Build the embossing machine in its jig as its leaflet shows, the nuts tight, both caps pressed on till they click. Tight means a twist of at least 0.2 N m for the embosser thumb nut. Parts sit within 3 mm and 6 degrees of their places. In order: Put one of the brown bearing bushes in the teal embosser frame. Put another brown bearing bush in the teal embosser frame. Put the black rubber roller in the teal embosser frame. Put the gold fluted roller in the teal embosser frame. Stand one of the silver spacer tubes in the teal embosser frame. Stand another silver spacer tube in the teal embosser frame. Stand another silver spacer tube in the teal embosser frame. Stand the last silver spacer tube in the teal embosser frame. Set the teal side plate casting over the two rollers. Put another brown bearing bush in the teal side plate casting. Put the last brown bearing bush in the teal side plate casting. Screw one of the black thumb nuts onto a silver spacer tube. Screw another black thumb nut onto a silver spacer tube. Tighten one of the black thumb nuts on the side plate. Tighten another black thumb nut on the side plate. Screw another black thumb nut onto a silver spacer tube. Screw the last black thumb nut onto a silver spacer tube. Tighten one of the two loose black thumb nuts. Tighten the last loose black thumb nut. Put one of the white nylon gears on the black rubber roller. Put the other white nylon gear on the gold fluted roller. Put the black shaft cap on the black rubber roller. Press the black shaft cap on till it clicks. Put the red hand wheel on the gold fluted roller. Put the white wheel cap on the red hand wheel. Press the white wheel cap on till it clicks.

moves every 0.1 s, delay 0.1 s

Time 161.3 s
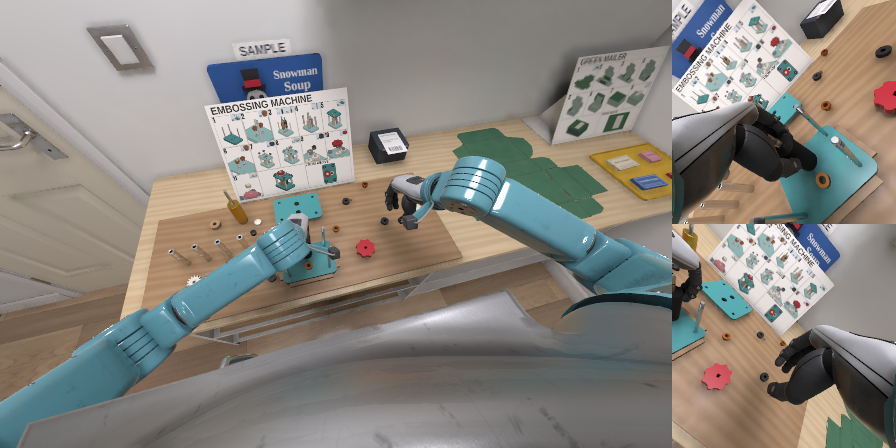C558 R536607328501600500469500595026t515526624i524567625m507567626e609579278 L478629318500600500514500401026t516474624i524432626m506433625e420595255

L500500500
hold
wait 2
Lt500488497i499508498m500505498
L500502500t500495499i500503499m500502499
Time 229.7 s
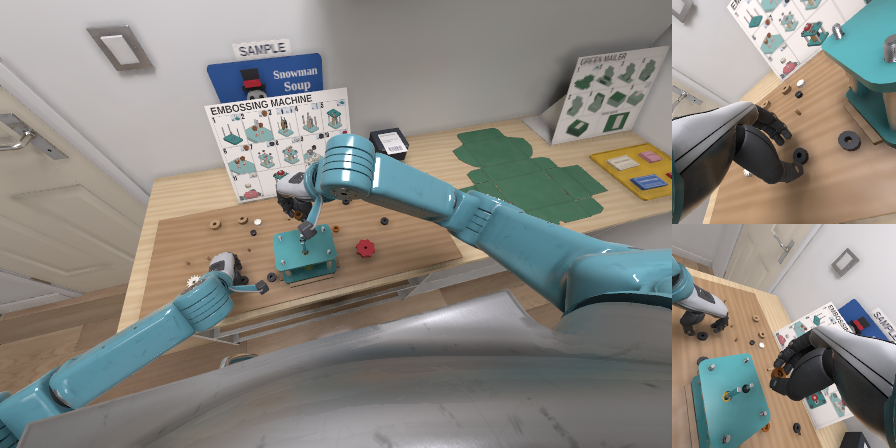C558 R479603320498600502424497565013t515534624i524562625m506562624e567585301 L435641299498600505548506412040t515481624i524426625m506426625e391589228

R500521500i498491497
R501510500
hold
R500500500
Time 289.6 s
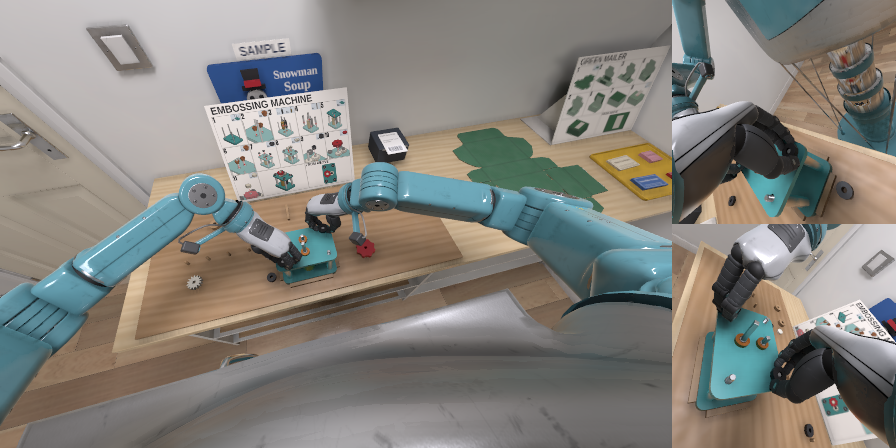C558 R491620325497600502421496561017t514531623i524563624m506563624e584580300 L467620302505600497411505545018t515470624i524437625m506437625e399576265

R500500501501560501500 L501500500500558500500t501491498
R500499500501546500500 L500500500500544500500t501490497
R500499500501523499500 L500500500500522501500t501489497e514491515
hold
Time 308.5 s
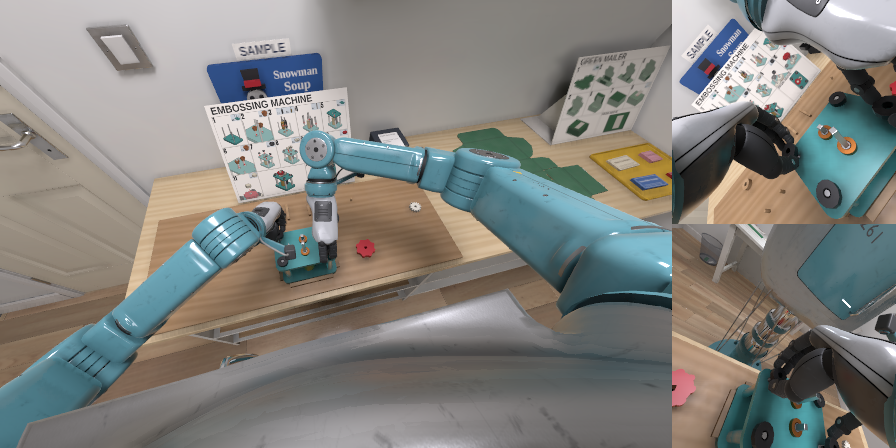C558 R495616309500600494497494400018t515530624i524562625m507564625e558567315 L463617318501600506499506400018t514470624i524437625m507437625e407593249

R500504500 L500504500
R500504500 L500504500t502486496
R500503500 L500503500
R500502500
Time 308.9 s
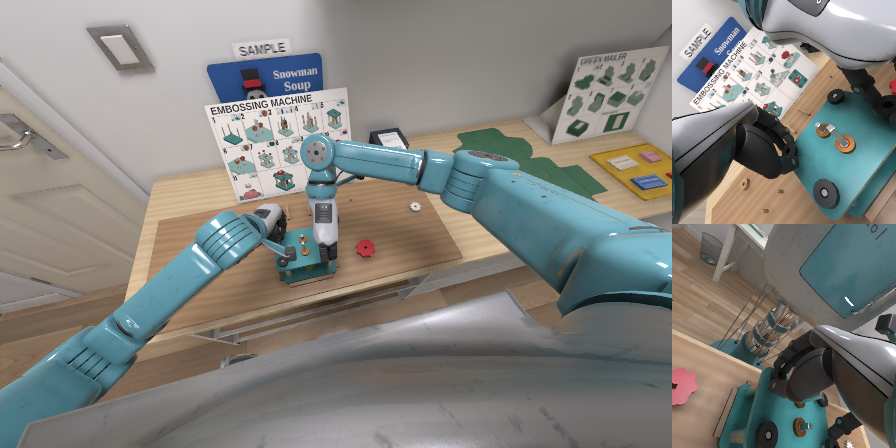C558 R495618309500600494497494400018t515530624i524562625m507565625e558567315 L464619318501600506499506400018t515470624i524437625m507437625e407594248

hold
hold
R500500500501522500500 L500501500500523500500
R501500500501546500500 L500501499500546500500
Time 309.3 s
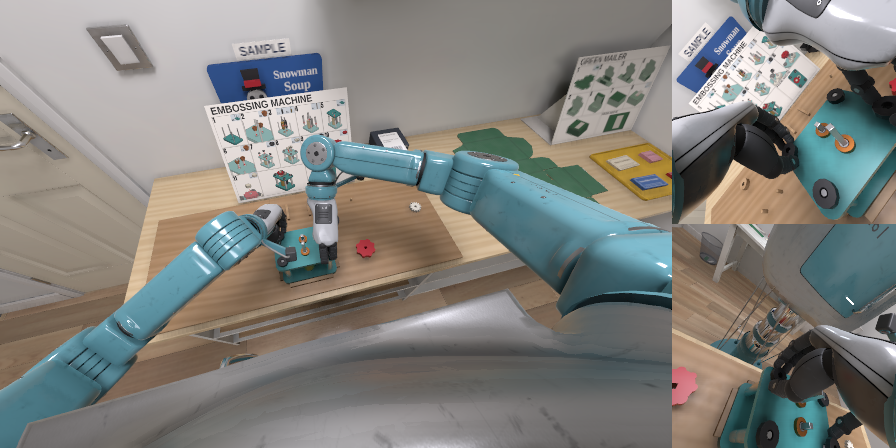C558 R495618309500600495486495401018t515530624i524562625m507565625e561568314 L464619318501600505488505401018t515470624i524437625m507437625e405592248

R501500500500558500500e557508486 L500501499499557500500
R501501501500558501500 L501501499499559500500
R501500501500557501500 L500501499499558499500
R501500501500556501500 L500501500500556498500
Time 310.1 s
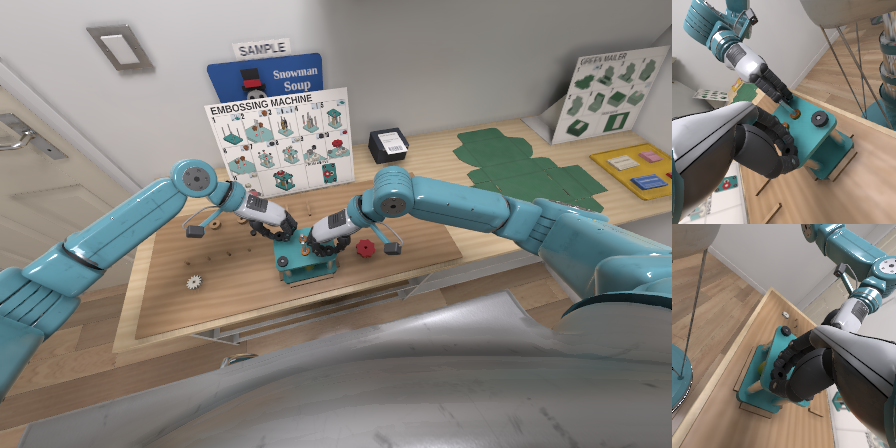C558 R495618309496600500402496519018t514531624i524563625m507565625e592581294 L463619319505600499402505517017t515470624i524437625m507437625e399571268

R500501501501559500500 L502501500500559500500
R500500501501560500500t502512497m499494498 L502501500500559501500
R500500502501560500500 L502501499500560501500e551472536
R501500502501559500500 L502500499500559501500e548467531
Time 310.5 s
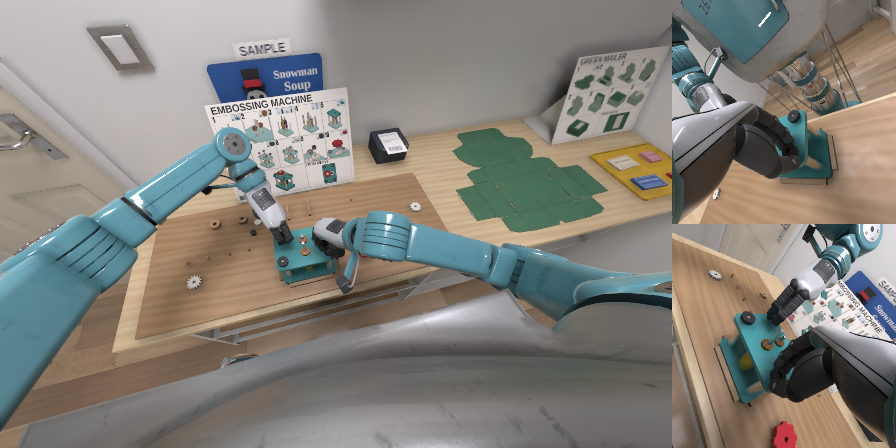C558 R495618309497600503448496585018t515530624i524563625m506564625e579597281 L463619319503600496446505584017t516470624i523438625m507438624e418563284

R501501501501556499500 L501500500500555501500e545472524
R500500501501552499500e434521462 L501500500500552501500
R500500501501540499500t501511497m500497499e443516453 L501500500500540501500
R501501500500521499500 L501500500500520501500
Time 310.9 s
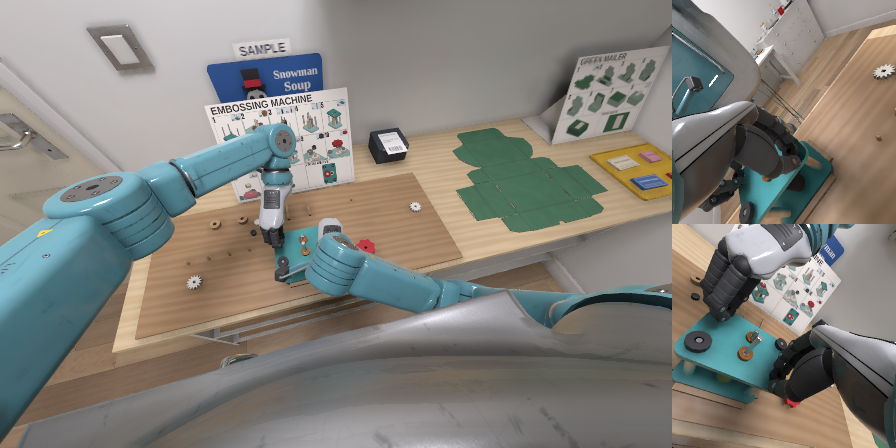C558 R495618309500600505516495599018t515529625i524562625m506563625e554606266 L464619319500600495514505599017t516470624i523438625m507438624e432555290

Rt501511497i499496499m500498499 L501500500500506501500
Rt501510497
Lt499486496i499506498m499504498
R500500500500500500500t500510497
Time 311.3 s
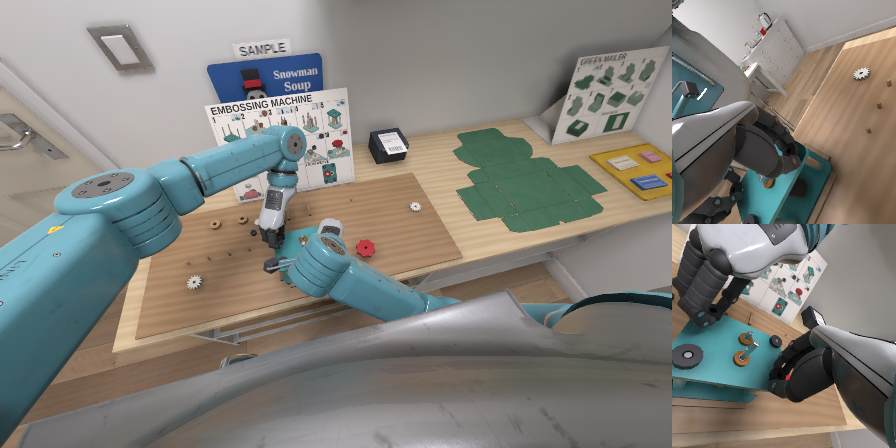C558 R495618309500600505522495598018t516529624i524562625m506563625e552606264 L464619319499600495519505598017t516470624i524437625m506438624e434555290

hold
hold
hold
R500500500500500500500
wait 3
Rm500498500 Lt498487496
R501500500500499499500t500505499i500498500m500499500 Lt499494498i500503499m500502499
R501500501500494499500t500499500i500501500m500500499 L501500499500496500500t501500500i500499500m500499500
R501499501500475499500m500501500 L500498499500476500500t500501500e486498499
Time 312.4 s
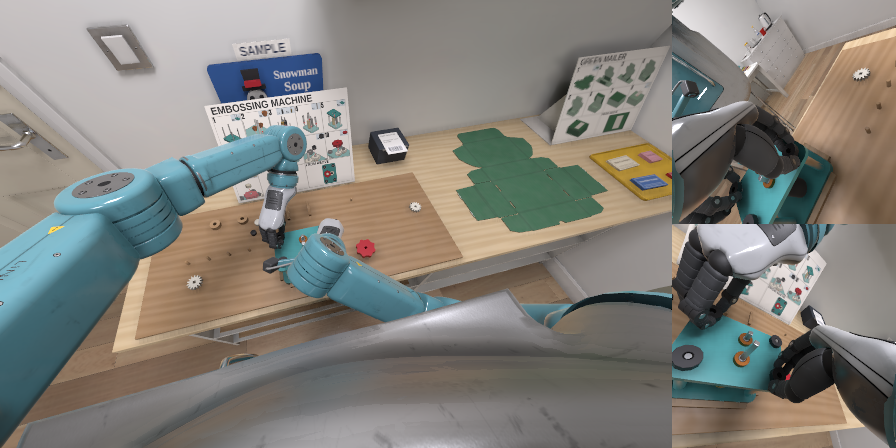C558 R495618309501600505521495598019t515529624i524563626m506563625e552606264 L464619319498600495518505598018t516470624i524437625m506437624e433555290

R501497501500455500500t500499500i500502500m500502500 L500497499500456500500t500501500i500498500m500498500
R501496500500444500500t499499500i500503500m500503500 L499496500500445500500t500501500i500498500m500497500e455504489
R501496500500441500500t499498500i500504500m500504500 L499497499499442500500t501502500i500497500m500496500
R500497499500440500500t499496500i500505500m500504500 L499497500499441499500t501503500i500496500
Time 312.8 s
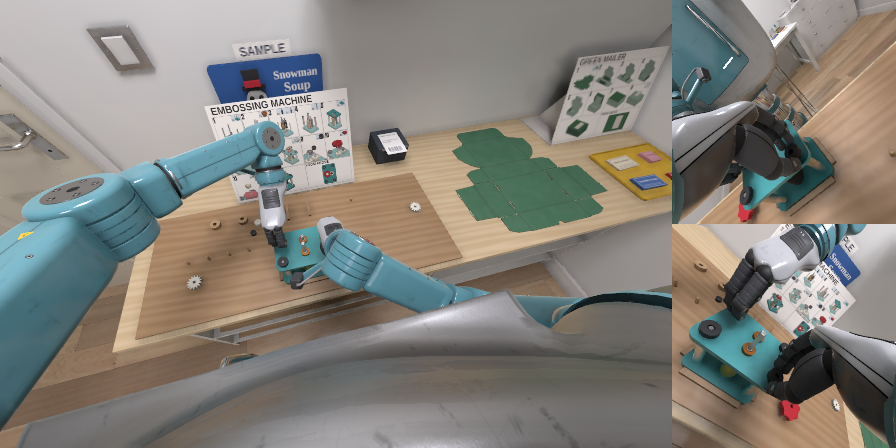C558 R495618309499600505461495592024t516526625i524565625m506566625e573602273 L464618319501600496459504591024t516473624i524434625m506435624e417557286

R500497499499440500500i500504500m500504501 L499498500500441499500
R501498499499441501500t500498500 L499498499500441499500m500499500
R501498499499442501500 L499499499500442499500t499501500i500499500m500498501
R500499499498445501500 L499500499500445499500i500499500e458499465
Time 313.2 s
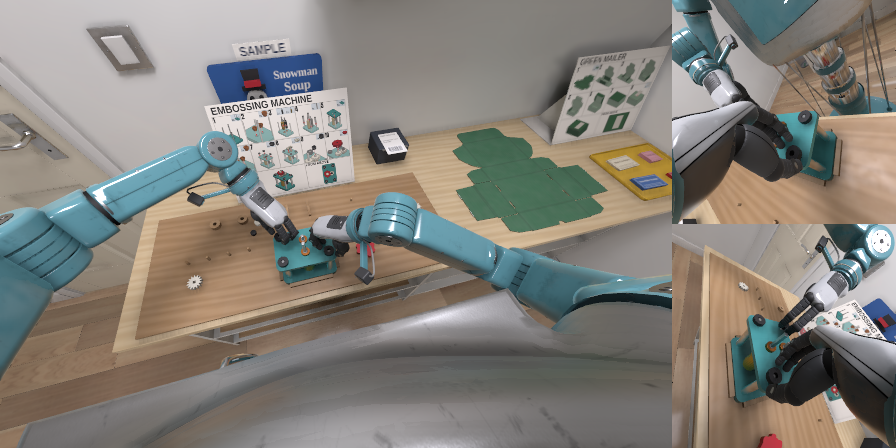C558 R495617309497600503406496533032t515523625i524570625m506570625e589588288 L464617318504600498405504530029t516476624i524431625m506432624e396561272

R500499501498449501500 L499500500501449499500m501498501
R500499501499451501500 L499501499501452499500e476499474
R499500500499452501500 L501501498500454499500e487517473
R499501499499452500500 L502501498500453499500e500537472
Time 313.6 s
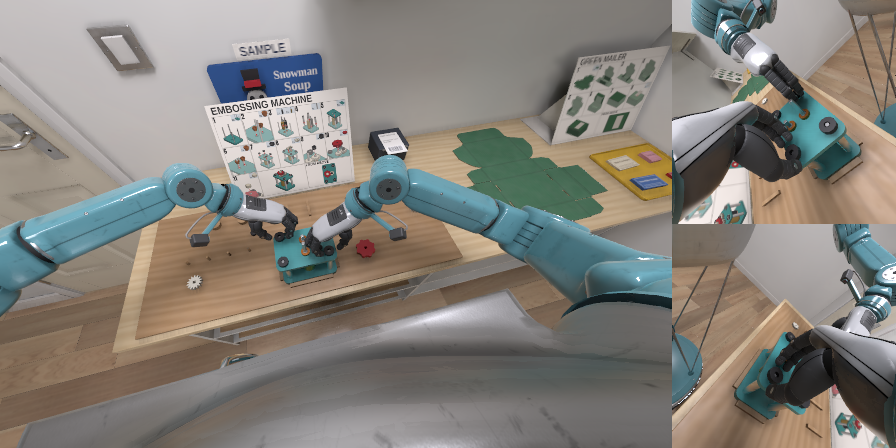C558 R495617309496600499407496462032t515523625i524570625m506570626e583580300 L463618318504600501408504460031t515477624i524430625m506430625e386562261

R499501500499449500500 L501502500501450500500e512548473
R500502500500446500500 L500502501501446500500
R499503500500444500500 L500503501501443500500
R499504500500447500500 L500504501501445500500
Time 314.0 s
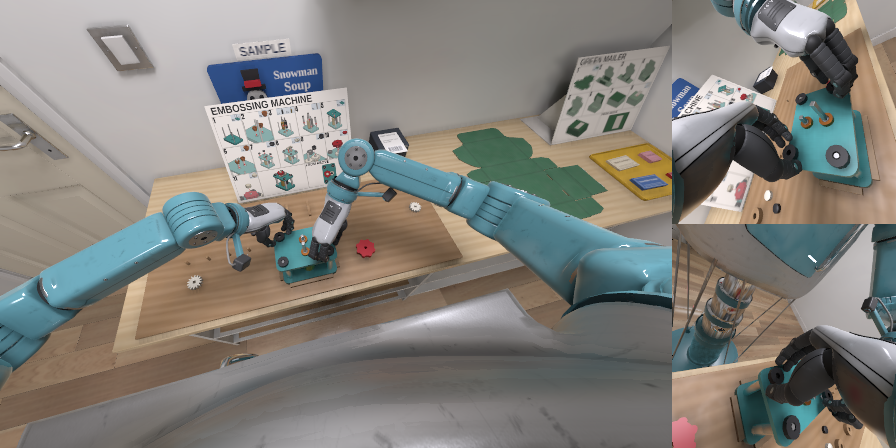C558 R495618309497600496457495410032t515523625i524570625m506570626e566576309 L464618318503600503457504410031t515477624i524430625m507430625e393580254

R500503500500465499500e468488510 L500502501501463500500
R500501500500486499500 L500501500501485501500
hold
R500500500
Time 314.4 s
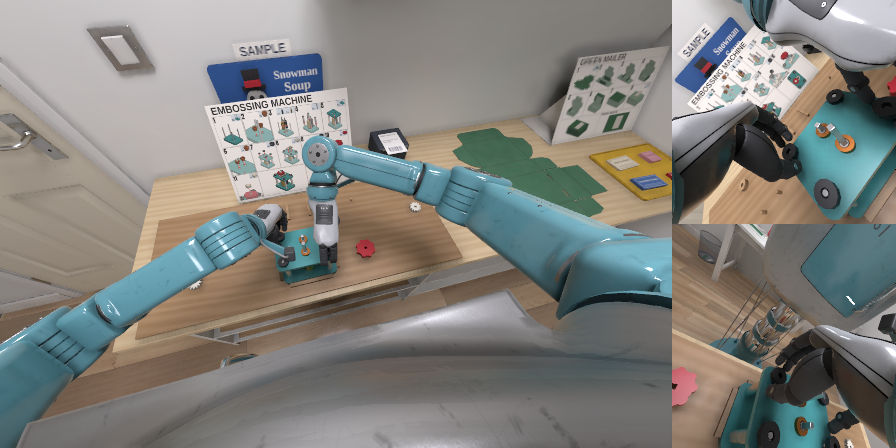C558 R495619309499600495497495400032t515523625i524570625m506570626e557573312 L464619318501600506499506400031t515477624i524430625m507430625e401586254

hold
Rt500506500i500495500m500495500 Lt500495500i500504500m500505500
Re502497502
Rt500506500i500495500m500494500 L500500500500501500500t500495500m500505500
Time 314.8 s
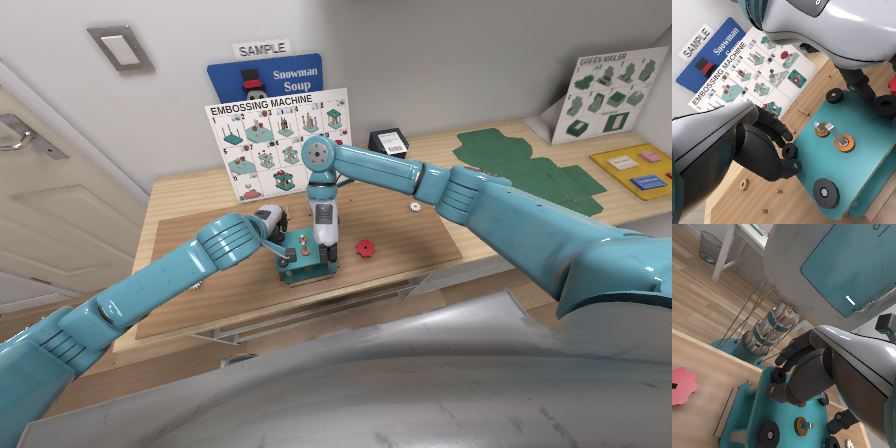C558 R495619309500600495496495400025t515527625i524566625m506567626e557572312 L464619318501600506499506400025t515473624i524433625m507434625e401586254

R500500500500501500500t500504499m500498499e502494504 Lt500495500i500504500m500504500
Rt501513496i499494498m500494497e502494503 Lt500499500i500501500m500501500
R500500500500501500500t502522493i499490497m500490496 L500500500500501500500t501489497i499504499m500505498
R500500500500513500500t502523492i498490497m500489496 L500501500500513500500t502480493i499507498m499509496
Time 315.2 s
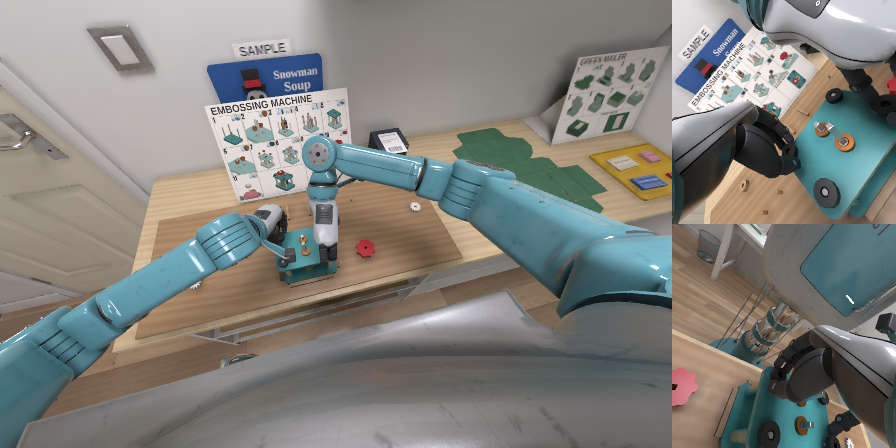C558 R495619309500600495495495400018t516530624i524563625m506564625e558570313 L464619318501600506497506400020t515471625i524435625m507436625e400586254

R500500499500535500500 L500501500500535500500t502478492i499509497m499510495
R501500499500550500500m499489496 L500500500499550500500t502478492i499510497m499511495
R500500500500554500500t501520493m499490496 L500500500499554500500t501479493m500511496
R500500500500552501500t501518495i499493498m499491497 L500500500500553499500t500480493
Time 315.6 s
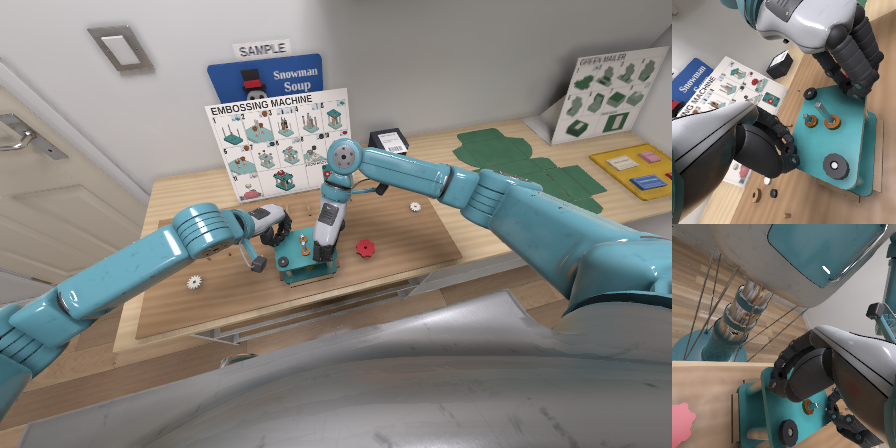C558 R495619309498600496439496421017t516531624i523563625m506564625e574575308 L463620318502600503441504419016t517469624i524437624m506437624e389575254

R500500500500549501500t501516495 L500500500500550499500t500481494i498508498m500510497e490469520
R501500500500547501500t501515495m500492497e534510477 L500500501500547499500t500482494i498507498m500509497
R501501501500549500500t501514496i500494498m500493497 L500500501499548499500t500483494i499506498
R500501500500551500500t500512496 L500500501499551499500t500484495m500508497
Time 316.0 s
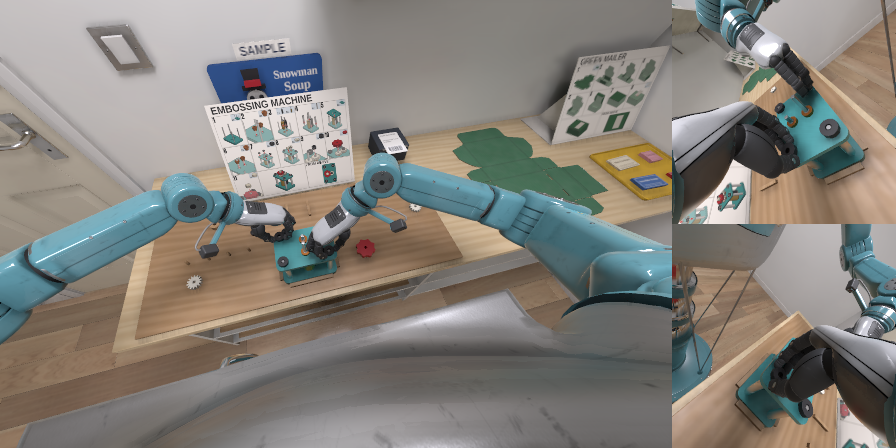C558 R495619309496600500402496478018t516531624i524563625m506564625e589578299 L463619318505600501403505475017t516469624i524437625m506437625e389565263

R500501500500553500500t500511497 L501500501500554500500t499486495i499506498m500507497
R500501500500556501500i499495499m500493498e496531467 L502500500500557500500t499486496
R500501501500558501500t501512497 L502500500500558500500i499505499
R500500501500559500500t502513496 L502500500499559500500e554486538
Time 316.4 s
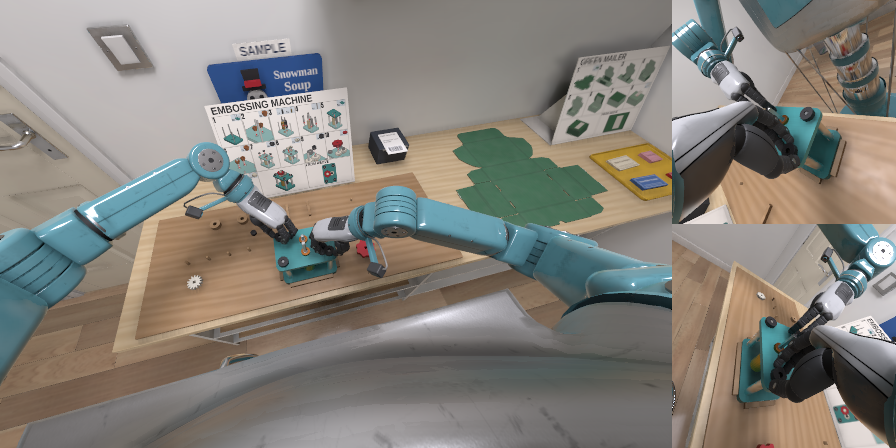C558 R495619309496600503415495553018t514531624i524562625m506564625e588590286 L463619319505600497414505551017t516470624i524437625m506437625e404563277

R500501501500559500500 L502500500499559501500t499484495i499506498
R500501501501559500500t502512497 L502500499500559501500
R500501501501556499500t501511497m500495498 L502500499500556501500e550486519
R500500501500552498500 L502500499500552501500t498485496i499505499e541484514
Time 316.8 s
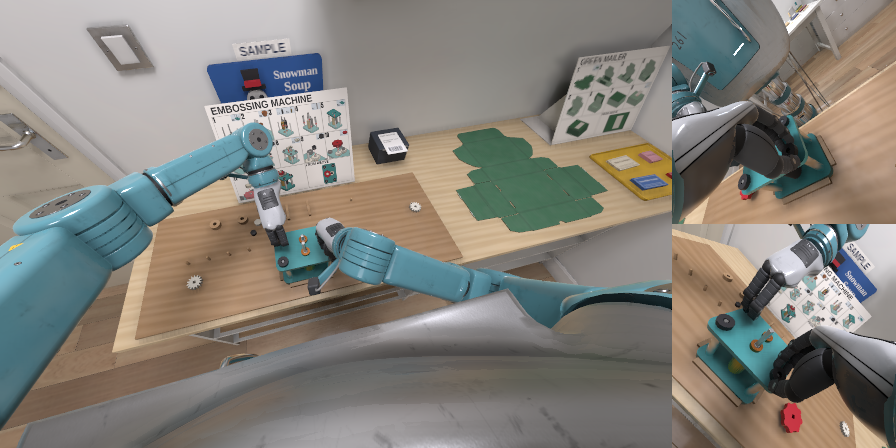C558 R495619309498600505481495598018t515530624i524562625m506563625e567603273 L464619319501600495479505598017t516470624i524437624m506438625e426557289

R500500501500544499500t501510497i499497498m500496498e442512465 L502500499500544501500
R500501500500526499500i499497499m500497499 L501500499500527501500
Rt501512497
Rt501513496i498495499m500495498 Lt498487496i499504499m501505499
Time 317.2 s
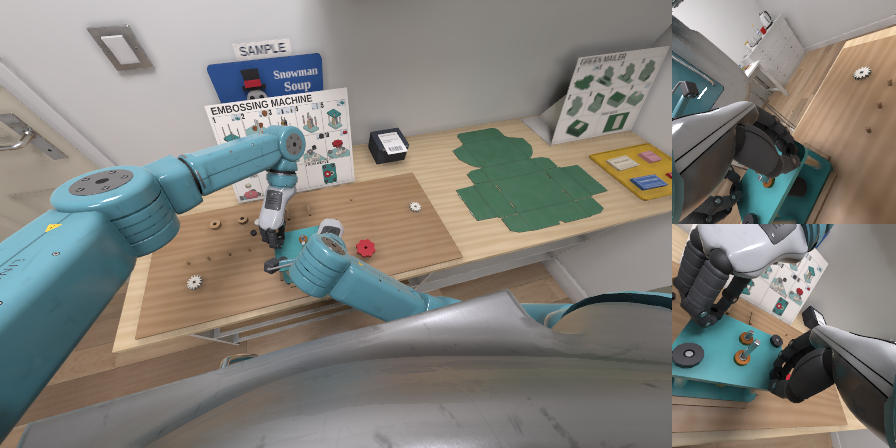C558 R495619308501600504522496597018t515530624i524563625m506563625e552606264 L464619319499600495519505598017t516470624i524437625m506438625e434554291

Rt501515496i498494498m500494498 Lt498488497
Lt497492498i499502499m501503499
R500500500500500500500
hold
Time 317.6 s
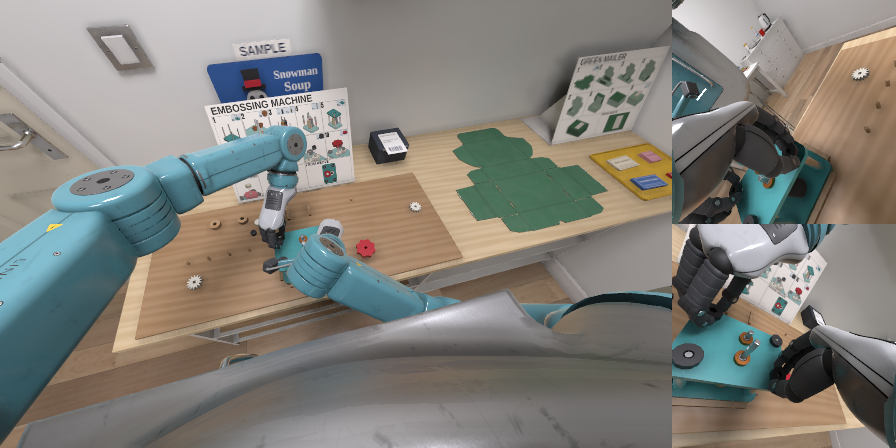C558 R495619308501600505522495597018t515530624i524563625m507563625e552606264 L464619319499600495519505598018t515470625i523437625m507437625e434554291

hold
hold
R500500500500500500500
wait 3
R501500500500499500500t501510497i499495499m500496498 Lt499494498i500501500m500503499
R501500501500495499500t500503500i500499500m500499500 L501500498500496500500t500498500m500501500
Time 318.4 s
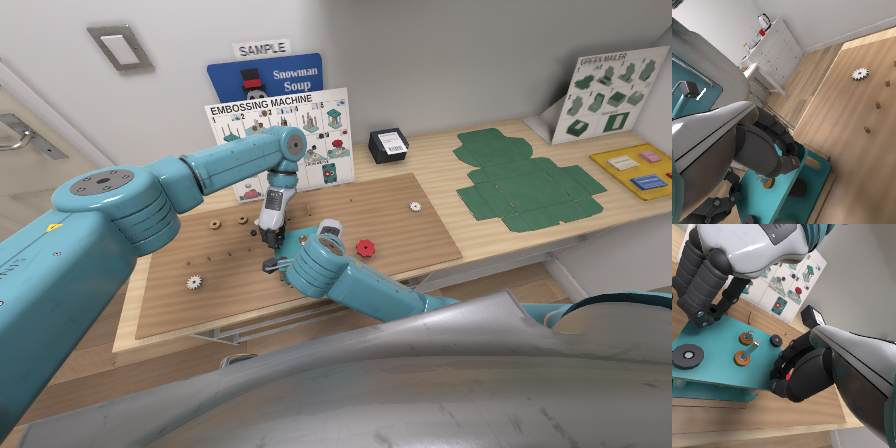C558 R495619308501600504522495597018t515531624i524563625m507563625e552606264 L464619319498600495519505598018t515470625i523437625m507437625e434554291

R501498501500476499500t500499500i500501500m500501500 L501498498500476500500t500501500i500499500m500499500
R501496501500455500500t500499500i500501500m500502500 L500497499500455500500t500501500i500498500m500498500
R502496500500444501500t500499500i500502500m500502500e562488525 L500496500499444500500t500501500i500498500m500497500e456508488
R502496500500441501500t499499500i500503500m500503500e564479532 L499496500499441500500t500501500i500497500m500497500e447508482
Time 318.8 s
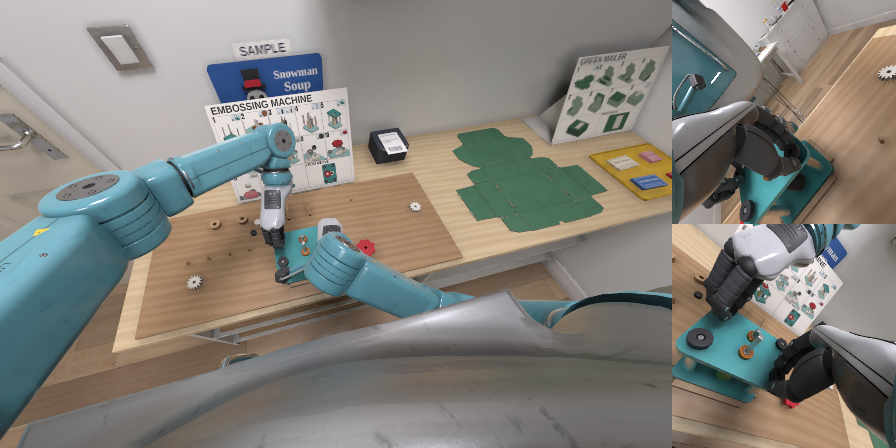C558 R495618309500600505480495598022t516527625i524564625m507565625e567604270 L464618319501600495478505597023t514473625i524435625m507435625e423557288

R501497500500441500500t499496499i500505500m500505500e558471535 L498497499500441500500t501504499i500495500m500495500e443509475
R500497499500441501500i500505500 L498498499500441500500t501504499i500496500
R500498500499441501500t500497500i500503500 L499499499500441499500
R501498501499441501500 L499499500500441499500t500501500e450505462
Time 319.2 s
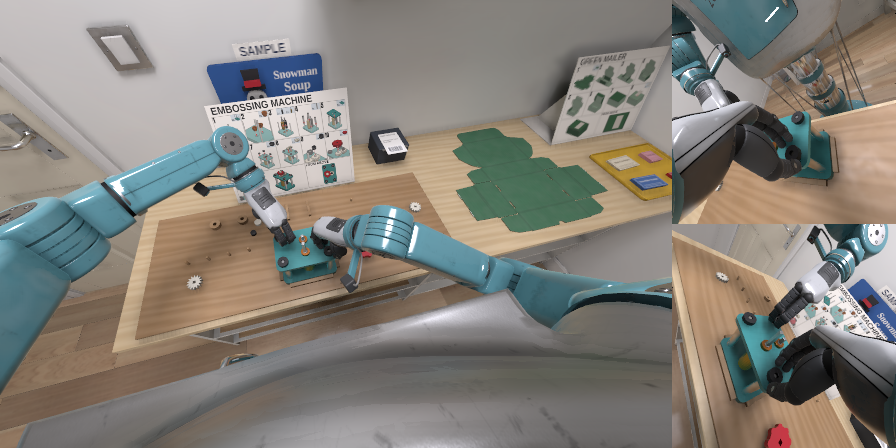C558 R495617309497600503414496551031t515524624i524570625m507570625e587591285 L463618318503600497413504549031t515477624i524430625m507430625e401561276

R501498502499445501500 L499500500500444499500
R500499501499449501500e493479530 L499500499500448499500
R499500500499452501500 L500501498501452499500t500499500
R499501500499453500500 L501501498501454499500e487515474
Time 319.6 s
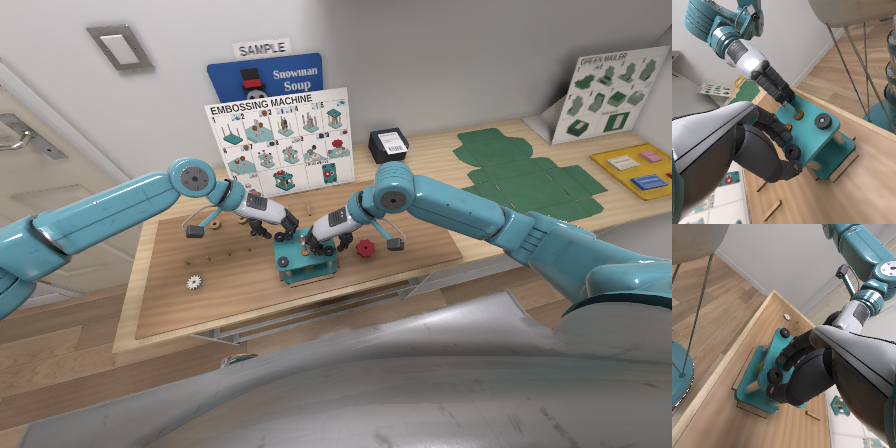C558 R495617309496600500403496477032t515523624i524570625m507570625e586581298 L463617318504600500403504474032t515477624i524430625m507430625e387560264

R500501501499454500500 L502501498501455499500e500536472
R499502501499450500500 L501501499500451499500e511545474
R499503501500446500500 L500502500501446500500
R499504501500444500500 L500503501501443500500
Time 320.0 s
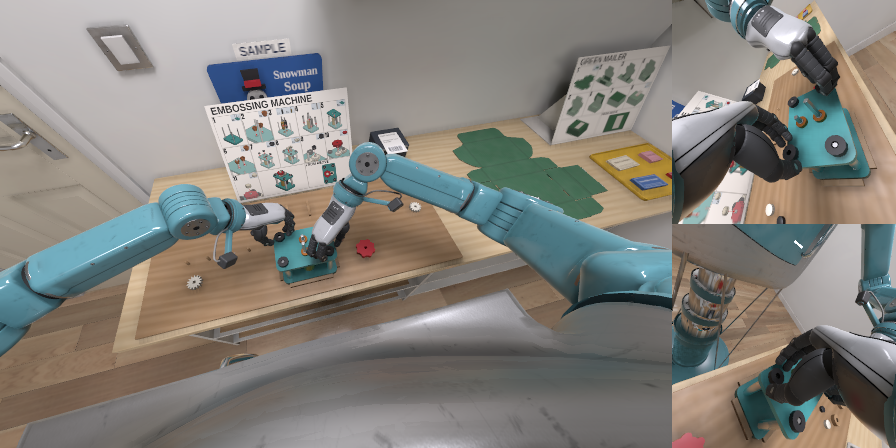C558 R495617309496600496440495420032t515523624i524570625m507570625e571577307 L464618317504600502441504420031t515477624i524430625m507430625e389575254

R499504500500445500500e450481519 L500503502501443500500
R500503500500462499500e467483514 L500502501501461500500
R500501501501484499500 L500501500501483501500
hold
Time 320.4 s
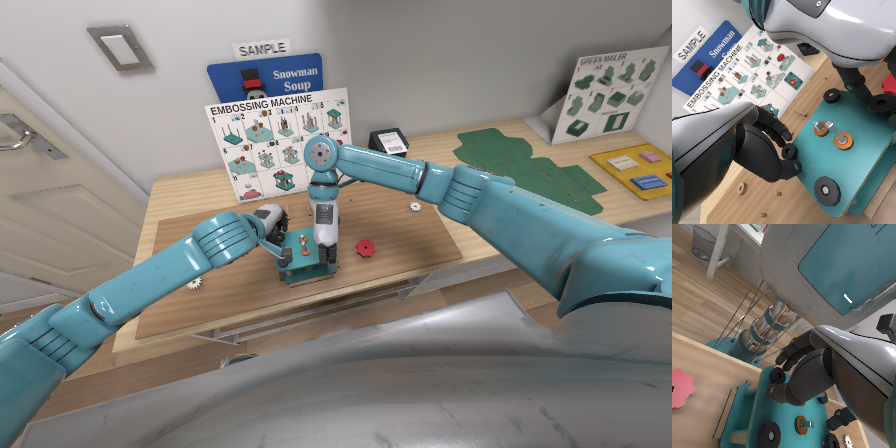C558 R495619309500600494499494400032t515523624i524570625m507570625e557571313 L464619318502600505501505400031t515477624i524430625m507430625e400585255

hold
hold
Rt500506500i500496500m500495500 L500500500t500495500i500504500m499505500
R500500500500501500500 L501500500500501500500
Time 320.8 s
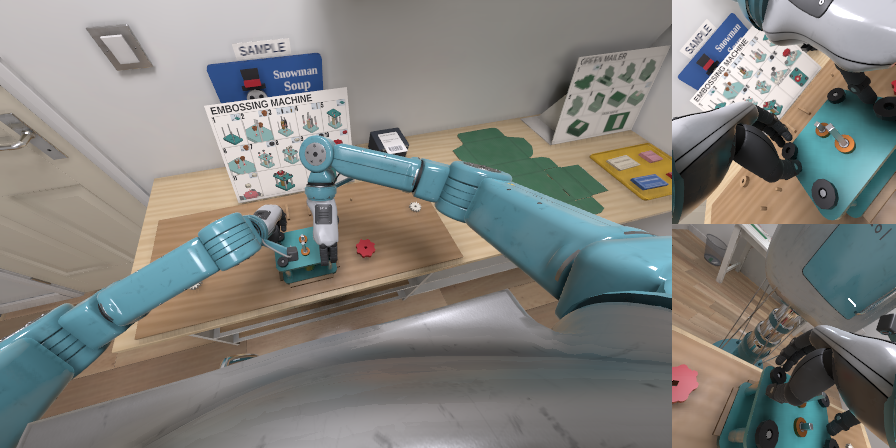C558 R495618309500600495499495400030t515524624i524569625m507569625e557571313 L464619318501600505502505400030t515476624i524431625m507431625e401585255

Rt500506500i500496500m500495500 Lm500505500
Rt500504500i500495500m500496500 Lt500496500i500504500m500504500
R500500500500501500500t500505499i500498500m500498499 L499500500500501500500t500496500m500501500
R500500500500505500500t501517495i499493498m499492497 L499500500500505500500t499500500i500499500m500501499
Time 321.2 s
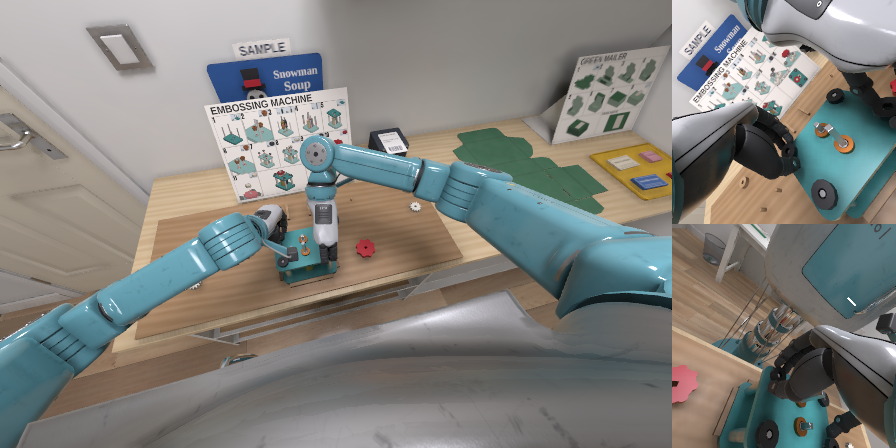C558 R495618309500600495498495400021t515529625i524564625m507565626e557571313 L464619318501600505500505400021t515471624i524435625m506435626e400585255

R501501500500524500500t503527489i498489496m499488494 L500500500500524501500t501488497i499504499m500507497
R501501499500544500500t502522492i499491497m499489496 L500501500500544501500t502480493i499509497m500511495
R501500499500553500500m500489496 L500501500500554500500
R500500499500554500500t502519494 L500500499499554499500t501480492m499510496
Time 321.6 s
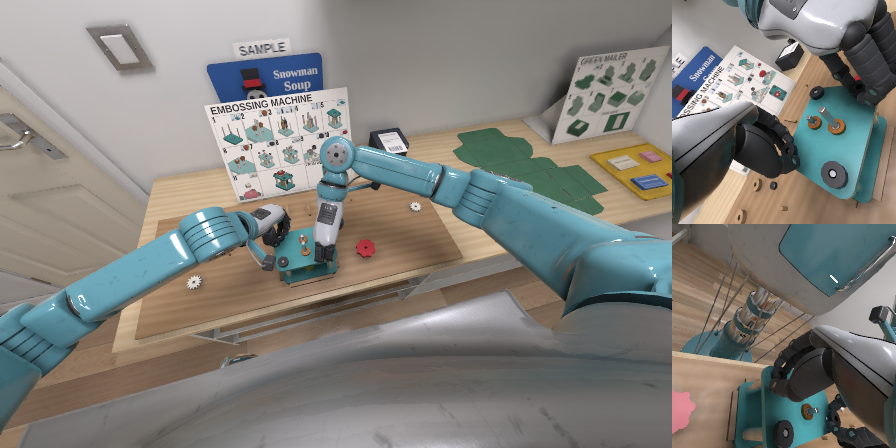C558 R495619309498600496450496414017t515532624i524563625m506564625e571575309 L463619318502600504451505413017t516469624i524437624m507437624e390577254

R500500499500551501500t502517495i498493498m500490497 L500500500499551498500t501478492i498509497m499512496e485464516
R500500500500547501500t502516495m500491497 L500500500500547499500
R500500500500546501500t502514496i499495499m500493498 L500500500500545499500t500479493m500511496
R500500500500548501500t502512496 L501500500499547500500t500480493i499508498m500510496
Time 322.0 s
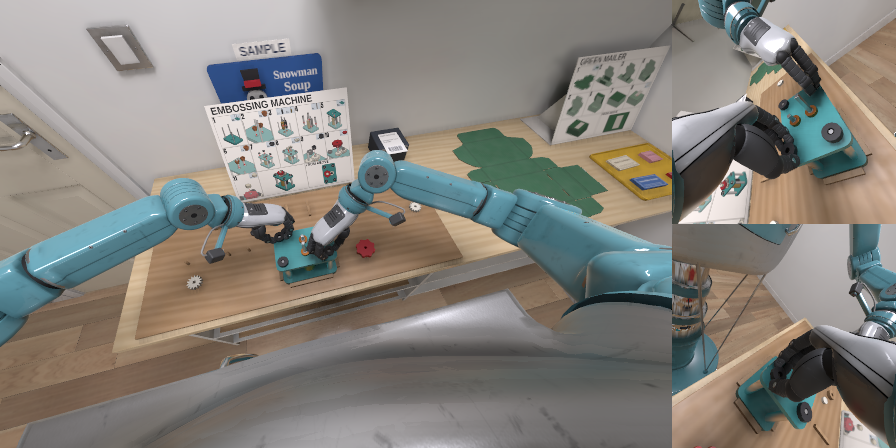C558 R495619309496600499406496466017t515531624i524563625m507564625e587578300 L463620318504600502407505463016t517469624i523437624m506438625e387565261

R500501499500549500500t501511497i499495499m500494498 L501500500499550499500t500482494m500509496
R500501499499552500500t501510497i499496499 L501500500500554499500t499483494i499507498
R500501499500556500500 L501500500500557499500t499483495i499506498m500508497
R500501500500559501500 L502500500500559500500t499484495e550489540
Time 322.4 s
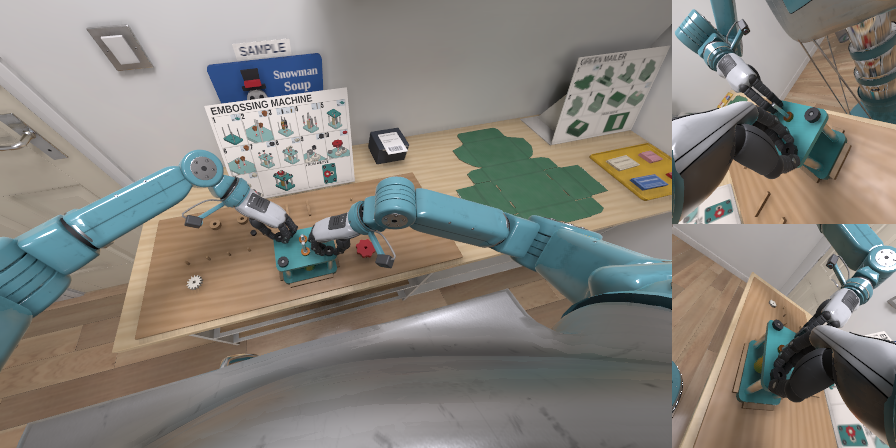C558 R495619309496600502408496538018t515531624i524563625m507564625e590586289 L463620319505600498407506536017t516469624i524437625m506438625e400564274

R500500501500559501500 L502500499500559501500t498485495e553483538
R500500501500559500500 L502500499500559501500i499505499m500507498
R499501500500559499500 L502500499500559501500
R500501500500555499500 L502500499500555501500e549487518
